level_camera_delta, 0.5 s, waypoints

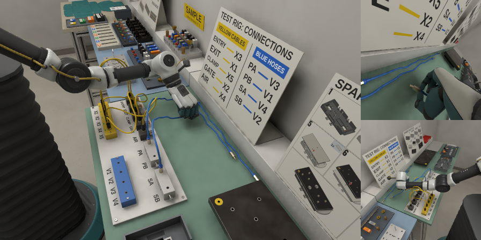R 24 608 743, -3 100 -4, 73 -1 -68, 0, tips 18 36 106, 19 56 108, 7 44 67, -9 40 60, -21 41 54. Base. Camera 1480, 0 64 77, 100 0 0

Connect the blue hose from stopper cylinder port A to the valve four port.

R500482500500500500501t503520487i505480485m500500496r499501496l500500497 B500500500
